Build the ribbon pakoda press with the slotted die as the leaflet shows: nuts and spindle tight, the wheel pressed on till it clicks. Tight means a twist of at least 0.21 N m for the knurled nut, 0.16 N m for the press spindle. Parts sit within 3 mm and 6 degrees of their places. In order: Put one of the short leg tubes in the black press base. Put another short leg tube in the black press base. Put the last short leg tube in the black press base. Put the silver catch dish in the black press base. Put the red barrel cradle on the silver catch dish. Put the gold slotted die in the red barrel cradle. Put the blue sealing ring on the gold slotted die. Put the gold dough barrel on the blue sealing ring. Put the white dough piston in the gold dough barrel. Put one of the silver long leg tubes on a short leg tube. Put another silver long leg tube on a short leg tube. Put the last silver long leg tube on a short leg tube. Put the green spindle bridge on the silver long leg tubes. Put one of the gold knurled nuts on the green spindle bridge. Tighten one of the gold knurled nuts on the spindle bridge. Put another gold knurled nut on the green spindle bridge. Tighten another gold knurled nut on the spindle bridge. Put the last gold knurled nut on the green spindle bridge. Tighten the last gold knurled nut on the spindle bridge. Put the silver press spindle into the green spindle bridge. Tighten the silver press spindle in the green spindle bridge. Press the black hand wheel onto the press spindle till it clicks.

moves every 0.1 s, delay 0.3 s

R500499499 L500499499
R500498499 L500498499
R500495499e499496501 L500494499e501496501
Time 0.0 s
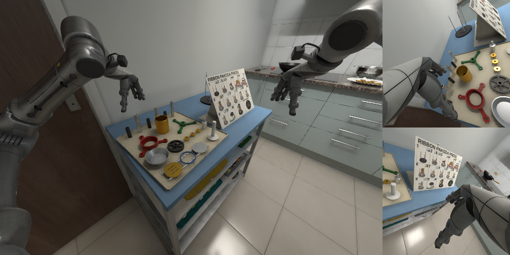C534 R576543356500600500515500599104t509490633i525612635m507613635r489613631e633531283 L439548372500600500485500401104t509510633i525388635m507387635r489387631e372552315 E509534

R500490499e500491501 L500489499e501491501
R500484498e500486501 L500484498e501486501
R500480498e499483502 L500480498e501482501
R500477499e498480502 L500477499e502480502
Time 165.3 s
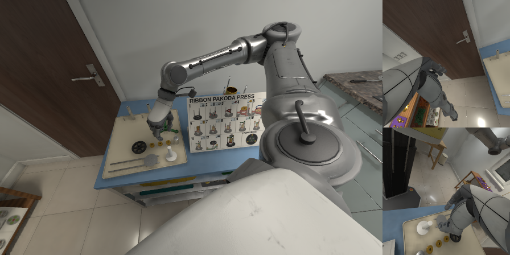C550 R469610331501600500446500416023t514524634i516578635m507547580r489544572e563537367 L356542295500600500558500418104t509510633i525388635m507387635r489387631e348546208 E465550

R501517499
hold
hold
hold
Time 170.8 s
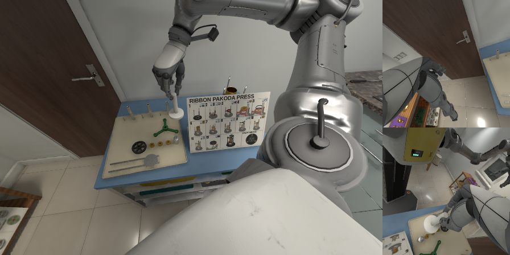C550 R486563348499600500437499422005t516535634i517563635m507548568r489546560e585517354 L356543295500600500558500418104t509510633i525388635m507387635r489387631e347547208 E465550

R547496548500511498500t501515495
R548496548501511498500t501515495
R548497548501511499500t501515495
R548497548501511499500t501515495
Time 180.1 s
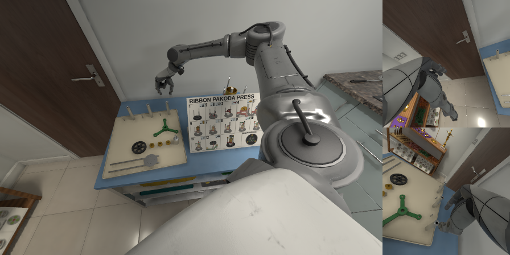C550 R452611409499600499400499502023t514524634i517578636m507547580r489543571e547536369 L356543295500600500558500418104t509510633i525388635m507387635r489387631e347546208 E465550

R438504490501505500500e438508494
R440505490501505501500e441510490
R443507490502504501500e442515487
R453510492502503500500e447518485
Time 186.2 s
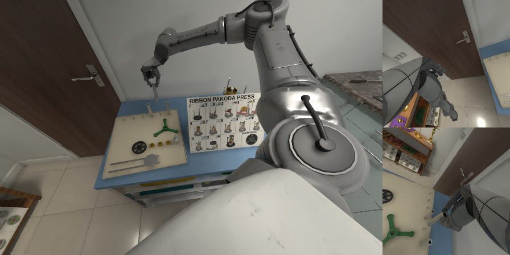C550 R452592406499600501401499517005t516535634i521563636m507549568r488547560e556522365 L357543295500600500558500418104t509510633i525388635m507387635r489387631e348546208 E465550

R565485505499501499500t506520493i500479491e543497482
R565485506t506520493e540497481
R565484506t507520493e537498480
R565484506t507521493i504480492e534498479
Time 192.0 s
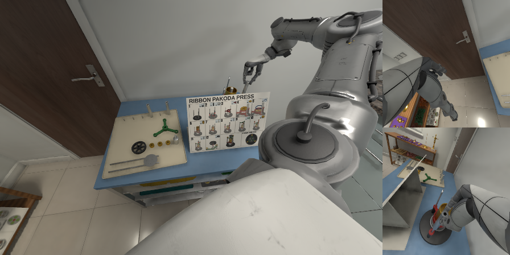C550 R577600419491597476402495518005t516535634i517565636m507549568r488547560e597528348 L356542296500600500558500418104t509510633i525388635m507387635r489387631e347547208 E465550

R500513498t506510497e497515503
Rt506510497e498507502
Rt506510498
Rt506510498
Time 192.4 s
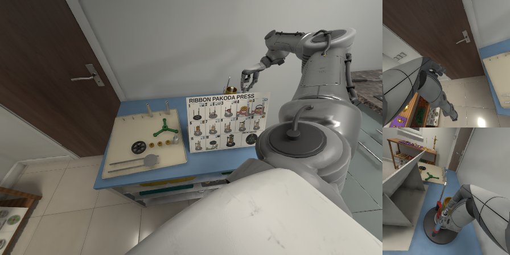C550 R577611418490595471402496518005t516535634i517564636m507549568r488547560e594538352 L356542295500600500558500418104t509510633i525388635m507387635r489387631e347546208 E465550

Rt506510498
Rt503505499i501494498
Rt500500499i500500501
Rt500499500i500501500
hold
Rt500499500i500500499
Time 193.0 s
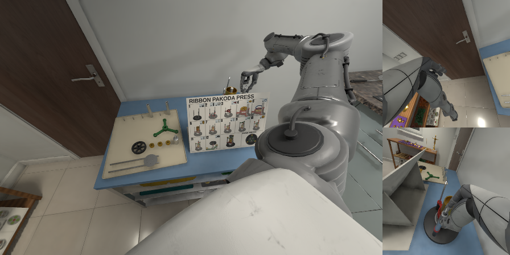C550 R577611418490595471402496518006t516535634i517565636m507549568r488547560e594538352 L356543295500600500558500418104t509510633i525388635m507387635r489387631e347547208 E465550

Rt500499500i500501500
Rt499495500i499505500m500500501r500500501
Rt498492500i499510499m500501504r500498505
Rt499493500i500508499m500500505r501497507
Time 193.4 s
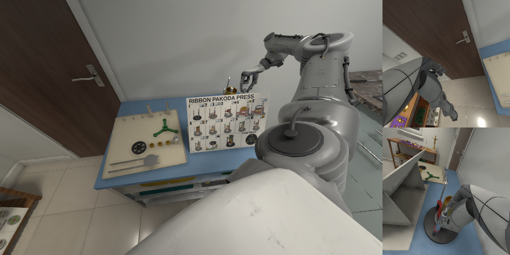C550 R577611419490595471402496518009t516533634i517567636m507549568r488547560e594538352 L356543295500600500558500418104t509510633i525388635m507387635r489387631e347547208 E465550

Rt499497500m500499508r501497507
Ri500501500r500499506
Rm499499505r500499505
R500494498m499499504r500500503
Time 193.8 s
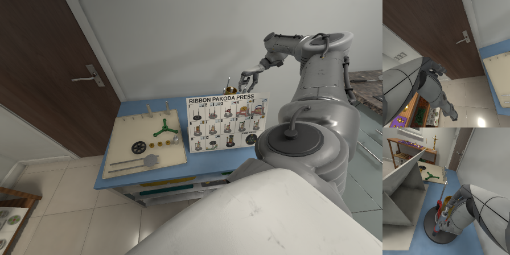C550 R577611419490595471402496518020t514526634i517576635m507548573r489544566e594538352 L356543295500600500558500418104t509510633i525388635m507387635r489387631e347547208 E465550

R500485498m500500502
R499472498t500498500i500501500m500500502e506494495
R499460498e507490493
R493452498501500500500i500501500
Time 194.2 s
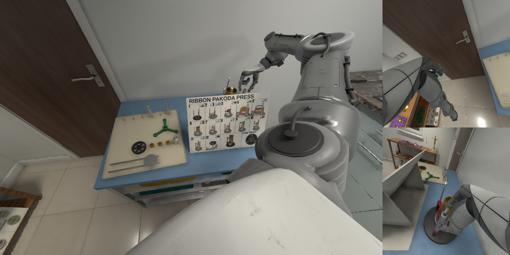C550 R577609418490595471402496518019t515526634i516576635m507547579r489543571e595537351 L356543295500600500558500418104t509510633i525388635m507387635r489387631e347547208 E465550

R479449497502501500500
R462460496502502499500
R447478494502502499500
R438496493503502500500
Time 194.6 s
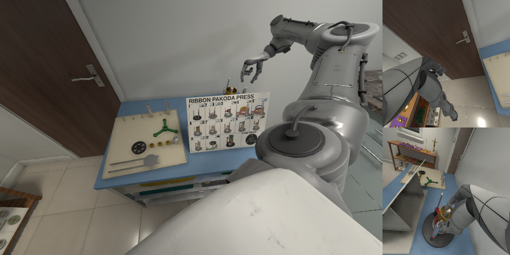C550 R573590418491596472402496519022t514524634i516577635m507547580r489544571e599529346 L356542295500600500558500418104t509510633i525388635m507387635r489387631e347547208 E465550

R436508494503502500500
R436513494504503500500
R436514493504503500500
R436514492505503499500e487501511
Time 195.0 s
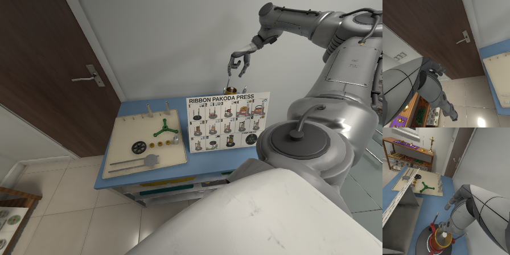C550 R549587417492597476402497521022t514524634i516578635m507547580r489544571e601526344 L356543296500600500558500418104t509510633i525388635m507387635r489387631e347547208 E465550

R436514492505503499500
R436514493505503499500
R436515493505504499500
R436514493505504499500
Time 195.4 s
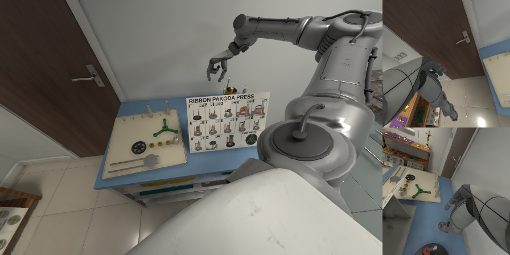C550 R522593414493598482403498525022t514524634i516578635m507547580r489544571e596526348 L356543296500600500558500418104t509510633i525388635m507387635r489387631e347546208 E465550

R436515493505503499500e467505521
R436515493505503499500e462505522
R436515493505503499500
R436515493505503499500
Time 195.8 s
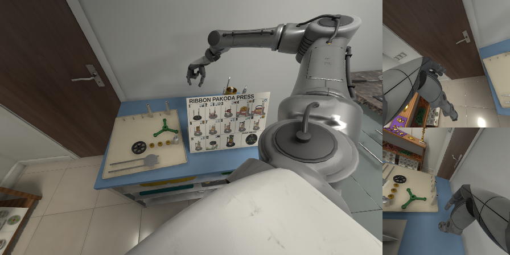C550 R494599412495599488405499530022t514524634i516578635m507547580r489544571e585529356 L356543295500600500558500418104t509510633i525388635m507387635r489387631e347546208 E465550

R437515493505503498500
R437515494505503498500
R437516494505503499500
R437516494504503499500e444515511
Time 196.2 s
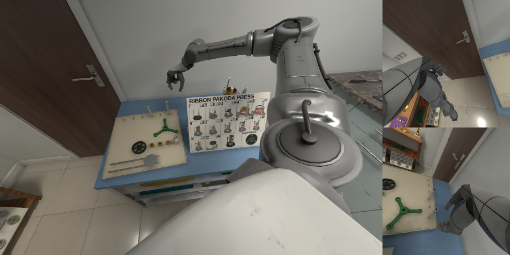C550 R467605410497600494406500534022t514524634i516578635m507547580r489544571e568532364 L356543295500600500558500418104t509510633i525388635m507387635r489387631e347546208 E465550

R440517494503502499500e441515508
R447518495503501500500e448517504
R458519496503501500500
R473519497
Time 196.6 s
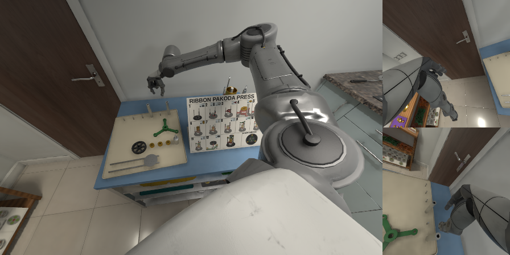C550 R441612408500600498407501537022t514524634i516578635m507547580r489544571e545538369 L357542295500600500558500418104t509510633i525388635m507387635r489387631e348546208 E465550

R489519499502501500500
R499515500
hold
hold
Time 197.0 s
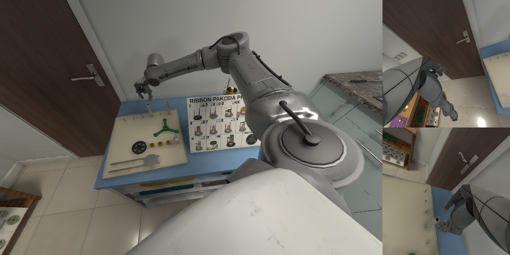C550 R428619407500600500407500538022t514524634i516578635m507547580r489544571e533544370 L357542295500600500558500418104t509510633i525388635m507387635r489387631e348546208 E465550

hold
hold
hold
R502500500
R503500500
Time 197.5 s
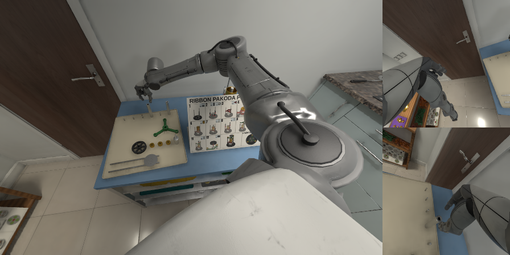C550 R428621407500600501408500538022t514524634i516578635m507547580r489544571e532545370 L357542295500600500558500418104t509510633i525388635m507387635r489387631e348546208 E465550

hold
hold
hold
R501509499
R501518498499500500500
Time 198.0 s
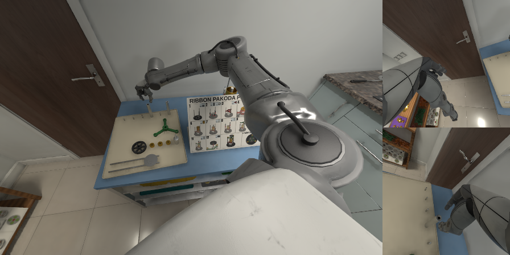C550 R428622407500600501408500538022t514524634i516578635m507547580r489544571e533545370 L357542295500600500558500418104t509510633i525388635m507387635r489387631e348546208 E465550

R501522498
R501519498
R501511498
R501503498
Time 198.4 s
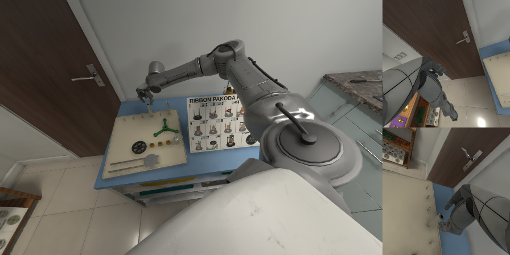C550 R428628407500600500408500538022t514524634i516578635m507547580r489544571e532549369 L357542295500600500558500418104t509510633i525388635m507387635r489387631e348546208 E465550

hold
Rt500501500i500499500
Rt501505500i500496500
hold
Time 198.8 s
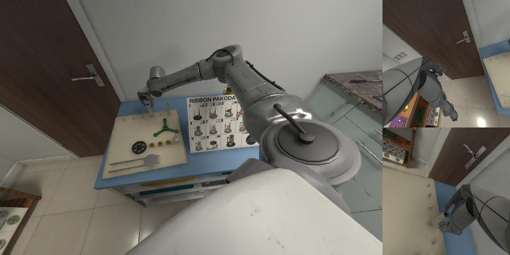C550 R428631406500600500408500538022t514524634i516578635m507547580r489544571e531552369 L357542295500600500558500418104t509510633i525388635m507387635r489387631e348546208 E465550

Ri500496500
Rt501503500i500496500
Rt501503500i500496500
Ri500496500
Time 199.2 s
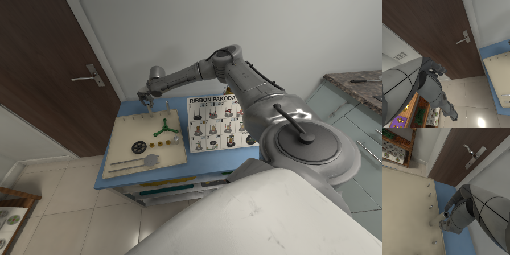C550 R428631406500600500408500538016t515529634i517574635m507547580r489544571e531552369 L357542295500600500558500418104t509510633i525388635m507387635r489387631e348546208 E465550

Rt501503500i500496500
Rt501503500i500496500
Ri500495500
Rt500503500i500495500
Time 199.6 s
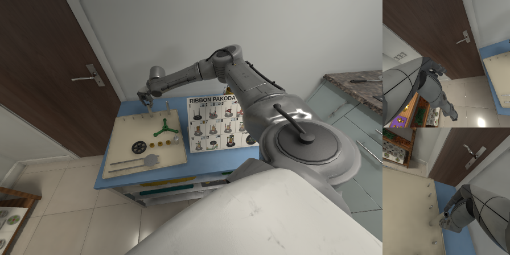C550 R428631406500600500408500538011t515532634i517570635m507547580r489544571e531552369 L357542295500600500558500418104t509510633i525388635m507387635r489387631e348546208 E465550

Rt500503500i500495500
Rt500504499i500496498
Rt501512496i502488495m500500497r500500498
Rt502520493i504481492r500500497
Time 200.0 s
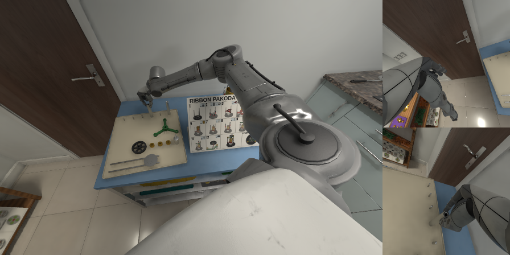C550 R428631406500600500408500538007t516533634i517566636m507547580r489544571e531552369 L357542295500600500558500418104t509510633i525388635m507387635r489387631e348546208 E465550

Rt502520493m500500496r500500497
Rt502520493i503481493m500500497r500500497
Rt502519494m500500497r500500497
Rt502519494m500500497r500500497
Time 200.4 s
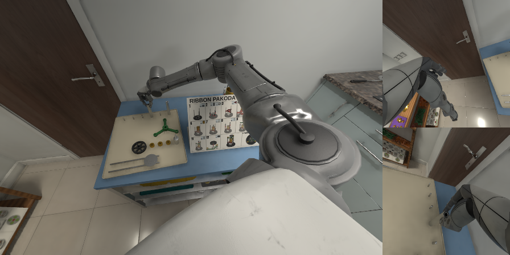C550 R428631406500600500408500538004t516535633i519564635m507547577r489544568e531552369 L357542295500600500558500418104t509510633i525388635m507387635r489387631e348546208 E465550

Rt501519494m500500497r500501497
Rt502519494m500500497r500501497
R501497499t502519493m500500497r500501497
R501489499t502519493m500500497r500501497
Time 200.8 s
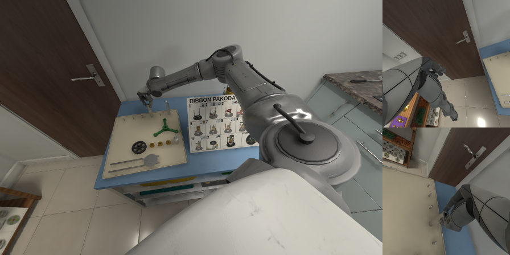C550 R428631406500600500408500538004t516535634i518564635m507547573r489544565e531552369 L357542295500600500558500418104t509510633i525388635m507387635r489387631e348546208 E465550

R502479500t502519493m500500497e500486500
R503467500t502519494m500501497r500501499e501479501
R506457500500501500500t502519494r500501499e506474500
R517451503500502500500t502519494
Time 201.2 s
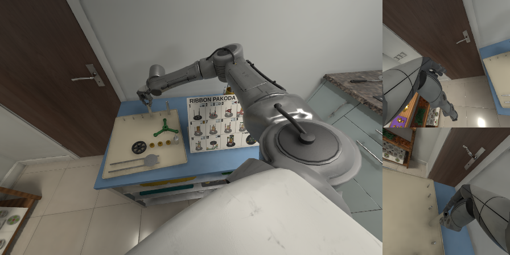C550 R428627407500600500408500538004t516536633i518565635m507547570r489545561e532549369 L357543295500600500558500418104t509510633i525388635m507387635r489387631e348546208 E465550

R530450507500503500500t502519493
R544457512499504500500t502519493
R554466514499504500500t502519493e541478495
R559475516499504499500t502518493e541481493
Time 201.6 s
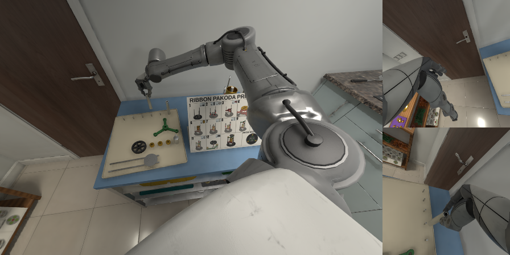C550 R435607408500600501409499541005t516536634i518565635m507548568r489546560e541536369 L357542295500600500558500418104t509510633i525388635m507387635r489387631e348546208 E465550

R560479517500505499500t502518493e541486491
R561482516500505499500t502518494e541491489
R562482516499505500500t502518494e541490486
R561482516499506500500t502518494e537490485
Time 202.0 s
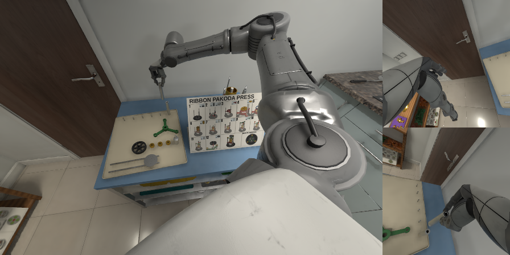C550 R458596415500600501412499547005t516536633i518565635m507548568r489546560e560529366 L357543295500600500558500418104t509510633i525388635m507387635r489387631e347546208 E465550

R561482517499506499500t502519494e532491485
R561482516500506499500t502519494e531492484
R561482516500506500500t502519494e529494484
R561482516500506500500t502519493e526494484
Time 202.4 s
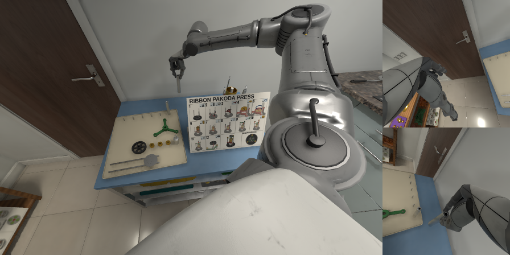C550 R484589423499600500416500554005t516536633i518565635m507548568r489546560e577524359 L356542295500600500558500418104t509510633i525388635m507387635r489387631e347546208 E465550

R560482516500505499500t502519493e522495485
R560481516499505499500t502519493e518494486
R560482516499505499500t502519494
R560481516500505500500t502518494
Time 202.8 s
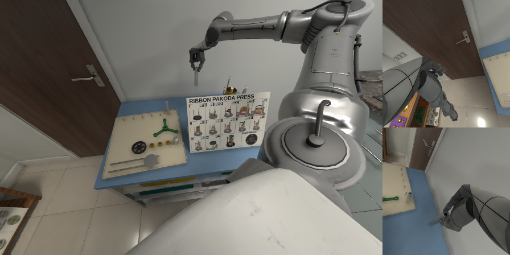C550 R510582430499600501420499561005t516536634i518565635m507548568r489546560e590521351 L356543295500600500558500418104t509510633i525388635m507387635r489387631e347547208 E465550

R559482515500505499500t502518494
R558483515500504499500t502519493
R555485514500503499500t502519493
R547491512t502519493
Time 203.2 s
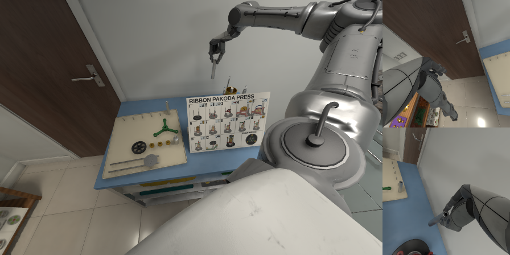C550 R535574438499600500425500566005t516536634i518565635m507548568r489546560e598520345 L356543295500600500558500418104t509510633i525388635m507387635r489387631e347547208 E465550

R537498509500502500500t502519494
R520506505t502518494
R507511501t502518494
R500508498t502519493
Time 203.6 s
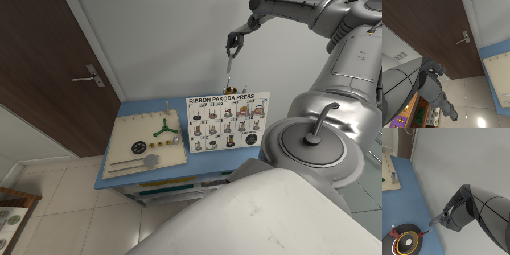C550 R556571443499600500427500569005t516536633i518565635m507548568r489546560e600520343 L356543296500600500558500418104t509510633i525388635m507387635r489387631e347547208 E465550

hold
R500498498501500499500
hold
hold
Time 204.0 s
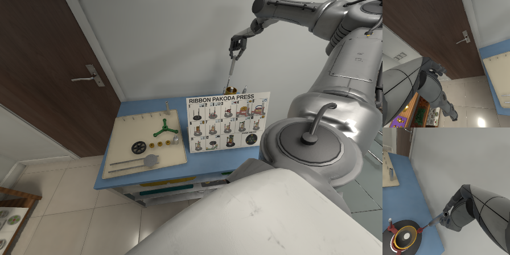C550 R558575444499600500428500569005t516536633i518565635m507548568r489546560e600521343 L356543295500600500558500418104t509510633i525388635m507387635r489387631e347547208 E465550

hold
hold
R499498498
R498498497
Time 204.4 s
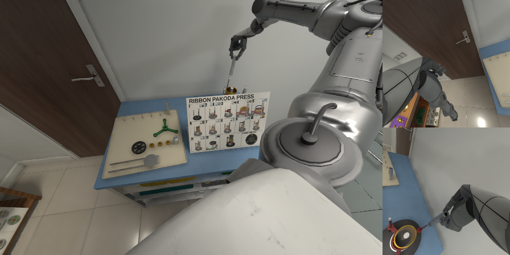C550 R558575444500600500428500569005t516536633i518565635m507548568r489546560e600521343 L356543295500600500558500418104t509510633i525388635m507387635r489387631e347547208 E465550

R498498497
hold
hold
hold
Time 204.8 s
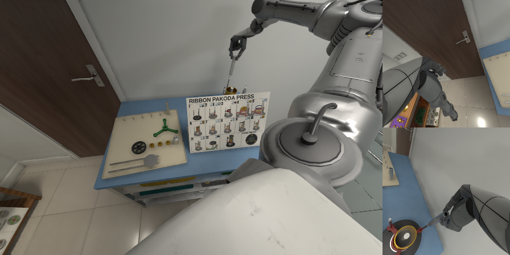C550 R557575444500600500428500569005t516536633i518565635m507548568r489546560e600521343 L356543295500600500558500418104t509510633i525388635m507387635r489387631e347547208 E465550

R500500498
R500502498501500501500
R501503499
R501503499501500501500
R500503498
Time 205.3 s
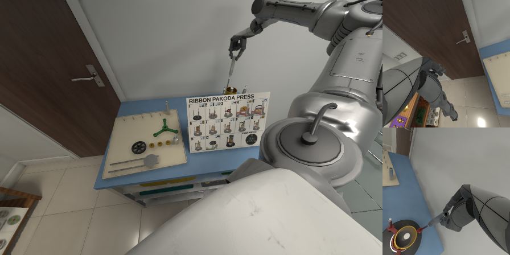C550 R557575444500600500428500569005t516536633i518565635m507548568r489546560e600521343 L356543295500600500558500418104t509510633i525388635m507387635r489387631e347547208 E465550

R500503498
R500503498
R499503498
R499503498
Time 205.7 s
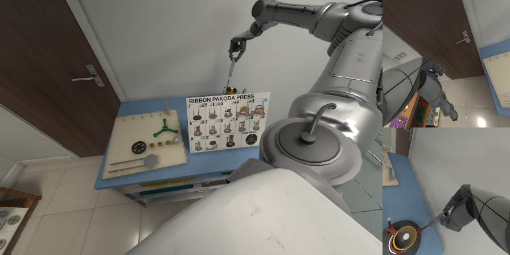C550 R557577444499600501428498569005t516536633i518565635m507548568r489546560e601521343 L356543295500600500558500418104t509510633i525388635m507387635r489387631e347547208 E465550

R500502498
R500502498
hold
hold
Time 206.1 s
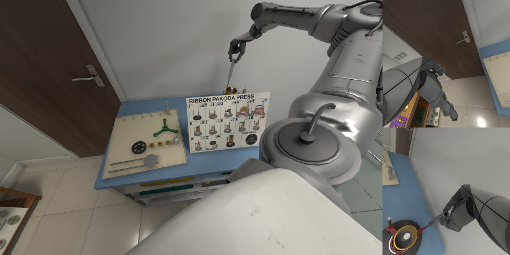C550 R557579444499600501428498569005t516536633i518565635m507548568r489546560e601522343 L356543295500600500558500418104t509510633i525388635m507387635r489387631e347547208 E465550

hold
R499509499500500501500t503517494i502482493
R499519499499500502500t503515495i502484494e494504507
R500524500496500504500t502513496i502486495e490506510
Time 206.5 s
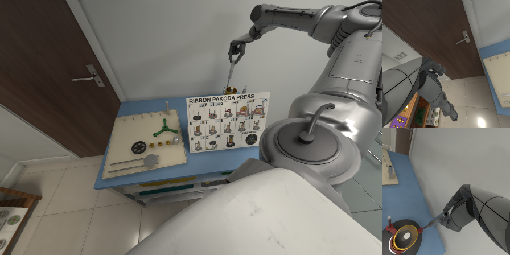C550 R557580444499600501428498569005t516536633i518565635m507548568r489546560e601522343 L356543295500600500558500418104t509510633i525388635m507387635r489387631e347547208 E465550

R501523500494500506500t502512497i502487496
R502523500492500507500t502511497i502488496
R502521500492500508500t502511497i502489497
R501521499492500508500
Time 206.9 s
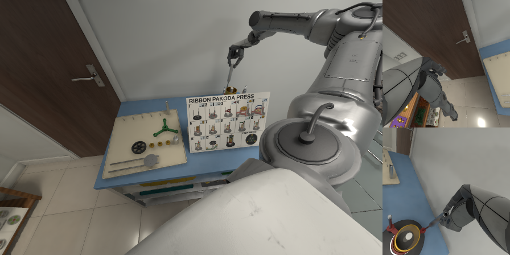C550 R557588444494600497428498569005t516535634i517565635m507548568r489546560e598524346 L356542296500600500558500418104t509510633i525388635m507387635r489387631e347546208 E465550

R501522499493500507500t502510497
R501526499494500506500i501489496
R501530499495500505500
R501526499
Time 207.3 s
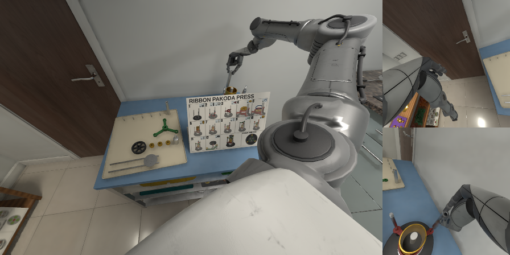C550 R557598444483597485428498569005t516535634i517565636m507548568r489546560e593532352 L356542295500600500558500418104t509510633i525388635m507387635r489387631e347546208 E465550

R500518498i502490497
R500508498
R500501498
R500499498
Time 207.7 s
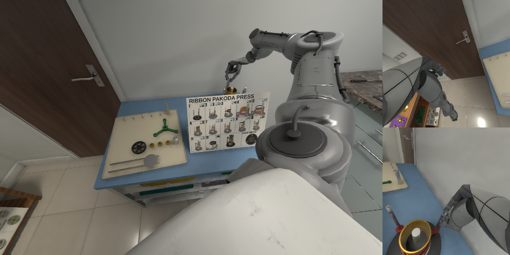C550 R558610444477595480428498569005t516535634i517565635m507548568r489546560e589540355 L356542295500600500558500418104t509510633i525388635m507387635r489387631e347546208 E465550

hold
Rt502507498i501492498
Rt500502499i500497499
Rt500499500i500501500
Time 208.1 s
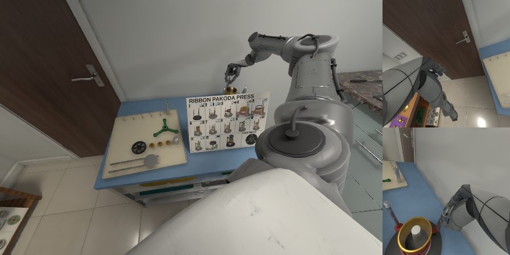C550 R558611444477595480428498569005t516535634i517565635m507548568r489546560e589540356 L356542295500600500558500418104t509510633i525388635m507387635r489387631e347546208 E465550

hold
Rt500499500i500501500
Ri500501500
Rt500497500i500503500
Rt499493500i500507500m500499503r500499503
Ri499508500m500499505r500498506
Rm500500506r500497507
